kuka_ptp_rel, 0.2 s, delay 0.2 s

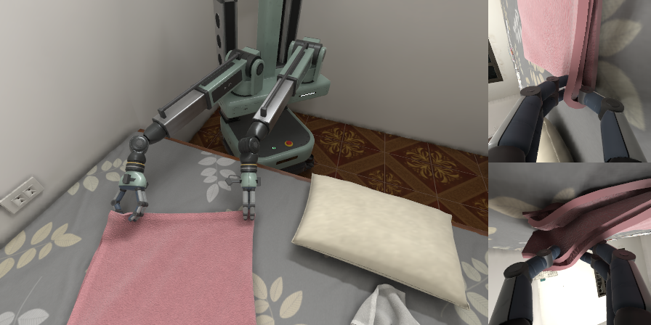R joints 61 82 191 53 -39 -148, 537 -793 74, 79 -38 -48, 48 87 10, 28, tips 0 -23 145, 12 23 147, -12 21 147. L joints -49 83 255 -36 -38 46, 666 -415 37, 74 -31 -60, -55 23 -80, 0, tips 0 11 146, 12 -6 147, -12 -7 147. Torso joints 197. Camera 1068 -612 775, -63 28 -73, 39 92 1

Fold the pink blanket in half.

R: PTP_REL {A1 -0.20, A2 0.01, A3 3.5, A4 -0.14, A5 1.62, A6 11.45}
R: GRIP(32.1)
R: SET_thumb({thumb_x 0.0, thumb_y 1.8, thumb_z -0.6})
R: SET_index({index_x 0.0, index_y -2.1, index_z -0.3})
R: SET_middle({middle_x 0.0, middle_y -1.5, middle_z -0.5})
